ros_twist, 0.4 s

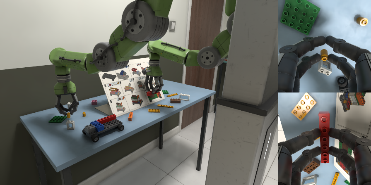R 420 -161 100, 0 0 -100, 100 0 0, 9, tips 19 -12 145, 18 13 146, -18 13 145, -18 -13 146. L 568 288 61, 0 0 -100, -34 -94 0, 0, tips 19 8 145, 18 -5 144, -18 -14 146, -18 13 146. Base. Camera -237 587 413, 69 -66 -31, -69 -72 0

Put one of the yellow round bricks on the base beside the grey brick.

right_twist: {linear: {x: -0.007, y: 0.027, z: 0.001}, angular: {x: 0.00, y: 0.00, z: 0.00}}
right_gripper: {position: 0.000}
right_thumb: {thumb_x: 0.000, thumb_y: 0.000, thumb_z: 0.000}
right_index: {index_x: 0.000, index_y: 0.000, index_z: 0.000}
right_middle: {middle_x: 0.000, middle_y: 0.000, middle_z: 0.000}
right_ring: {ring_x: 0.000, ring_y: 0.000, ring_z: 0.000}
left_twist: {linear: {x: -0.021, y: 0.037, z: 0.068}, angular: {x: 0.00, y: 0.00, z: 0.11}}
left_gripper: {position: 0.000}
left_thumb: {thumb_x: 0.000, thumb_y: 0.000, thumb_z: 0.000}
left_index: {index_x: 0.000, index_y: 0.000, index_z: 0.000}
left_middle: {middle_x: 0.000, middle_y: 0.000, middle_z: 0.000}
left_ring: {ring_x: 0.000, ring_y: 0.000, ring_z: 0.000}
cmd_vel: {linear: {x: 0.000, y: 0.000}, angular: {z: 0.000}}
